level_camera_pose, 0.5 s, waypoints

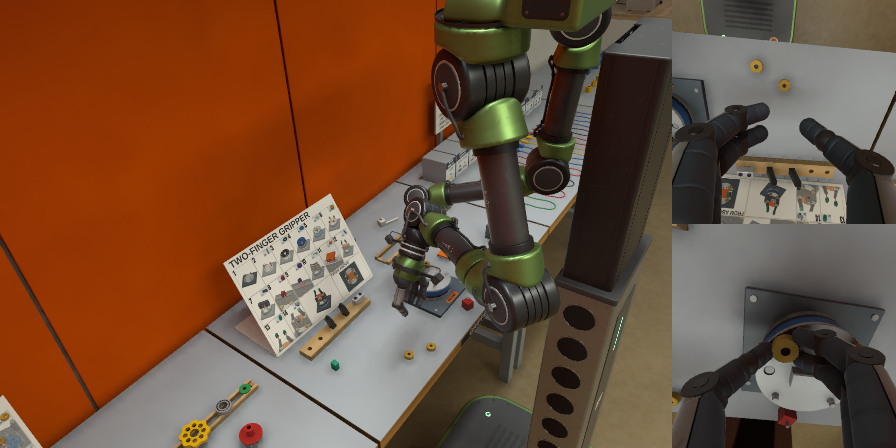R 131 1010 1195, 2 100 1, 42 -2 91, 15, tips 0 -17 145, 12 16 146, -12 15 146. L 92 892 943, 0 100 0, -64 0 -77, 27, tips 0 23 145, 12 -21 146, -12 -22 147. Base. Camera 1883, -6 56 83, 99 10 0
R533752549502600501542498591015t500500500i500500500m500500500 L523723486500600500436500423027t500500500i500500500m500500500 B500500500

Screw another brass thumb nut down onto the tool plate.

R532752549500600500584500554001t500509497i500495499m500496499
